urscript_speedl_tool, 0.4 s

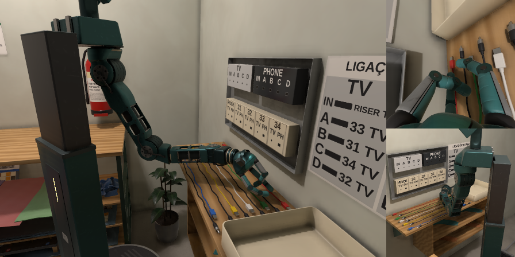R 265 427 679, 65 53 -54, -42 85 32, 32, tips 0 29 107, 19 11 153, -19 11 153. Base. Camera 493, 0 30 95, 100 -1 0

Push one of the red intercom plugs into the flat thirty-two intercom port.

speedl(in_tool([-0.062, 0.009, 0.074, -0.53, 0.13, 0.18]), a=5)
rq_move(200)
set_thumb([0.000, 0.000, 0.000])
set_index([0.000, 0.000, 0.000])
set_middle([0.000, 0.000, 0.000])
set_base([0.000, 0.000, 0.000])
